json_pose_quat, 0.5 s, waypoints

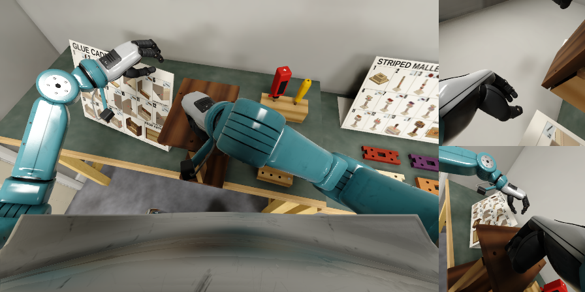R 337 55 1113, 18 17 -97, 86 45 24, 0, tips 21 45 80, 17 48 124, 6 44 74. L 534 175 1126, 63 -42 -65, -32 62 -72, 21, tips 15 -29 124, 21 -64 126, 4 -65 125. Base. Head 0 62. Camera 95 0 1479, 47 0 -88, 0 -100 0
{"right": {"position": [0.337, 0.055, 1.113], "rotation": [0.033, 0.509, 0.852, 0.119], "gripper": 0.000, "thumb": [0.021, 0.045, 0.080], "index": [0.017, 0.048, 0.124], "middle": [0.006, 0.044, 0.074]}, "left": {"position": [0.534, 0.175, 1.126], "rotation": [0.257, -0.286, 0.862, -0.330], "gripper": 0.021, "thumb": [0.015, -0.029, 0.124], "index": [0.021, -0.064, 0.126], "middle": [0.004, -0.065, 0.125]}, "base": [0.000, 0.000, 0.000], "head": [0.000, 1.084]}

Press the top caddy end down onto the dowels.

{"right": {"index": [0.017, 0.047, 0.124]}, "left": {"thumb": [0.015, -0.028, 0.125]}}
